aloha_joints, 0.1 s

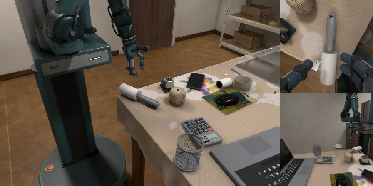R joints -4 -98 25 137 120 -15 42, 196 284 161, 18 21 -96, 46 -88 -10, 40, tips 0 -27 122, 10 27 123, -10 27 123. Torso joints 730. Camera 898 -114 596, -72 41 -56, 50 87 0
[-0.063, -1.704, 0.442, 2.395, 2.098, -0.256, 0.734, 0.37, 0.000, -0.027, 0.122, 0.010, 0.027, 0.123, -0.010, 0.027, 0.123, 0.730]

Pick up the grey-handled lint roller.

[-0.138, -1.588, 0.596, 2.329, 2.139, -0.231, 0.727, 0.38, 0.000, -0.027, 0.122, 0.010, 0.027, 0.123, -0.010, 0.027, 0.123, 0.730]
